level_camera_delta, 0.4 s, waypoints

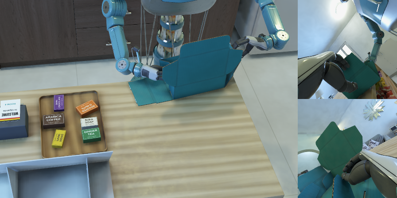R 172 1356 1438, 97 8 21, 23 -29 -93, 5, tips 15 40 123, 21 56 124, 5 63 124. L 451 1321 1533, -75 60 -30, 56 80 22, 53, tips 15 -13 125, 21 -80 126, 4 -82 125. Base. Camera 2222, 4 73 68, 100 -5 0

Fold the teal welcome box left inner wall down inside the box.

R500502500501500500495t501504499i500497499m499500500 L538526512498496506499t500500500i500500500m500501500
